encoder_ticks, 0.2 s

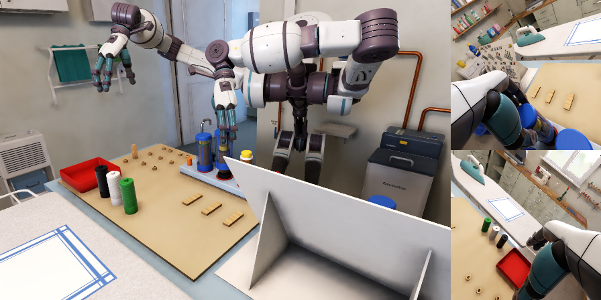R joints 36 110 21 100 103 -70 18, 665 -542 328, 0 0 -100, 100 0 0, 119, tips 21 -13 152, 30 130 154, 6 130 154. L joints 154 9 -99 101 85 -101 121, 687 -133 192, 0 0 -100, -82 -57 0, 47, tips 21 -21 153, 30 -90 155, 5 -87 154. Torso joints 278. Base. Camera 1444 192 479, -85 -36 -38, -38 92 -2
2453,3301,2287,3185,3223,1256,2248,119,21,-13,152,30,130,154,6,130,154,3802,2155,920,3195,3014,895,3426,47,21,-21,153,30,-90,155,5,-87,154,278,0,0,2048

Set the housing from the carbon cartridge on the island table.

2451,3299,2285,3188,3221,1258,2249,119,21,-13,152,30,130,154,6,130,155,3812,2170,936,3204,3007,914,3364,32,24,-45,148,30,-74,151,6,-80,152,281,0,0,2048
